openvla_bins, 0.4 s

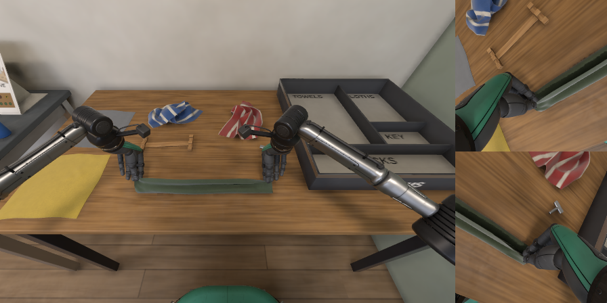R 126 81 573, 0 94 34, 0 -34 94, 0, tips 16 41 126, 23 50 125, 3 45 124, -13 47 122, -28 49 109. L -285 80 572, 0 94 34, 0 34 -94, 0, tips 14 -48 124, 22 -56 127, 3 -49 126, -13 -47 122, -28 -49 109. Base. Head 0 43. Camera 535, 0 -67 -74

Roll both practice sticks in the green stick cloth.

127 124 137 108 128 128 0 128 128 128 128 128 128 128 128 128 128 128 128 128 128 128 129 124 138 110 128 128 0 128 128 128 128 128 128 128 128 128 128 128 128 128 128 128 128 128 128 128 128
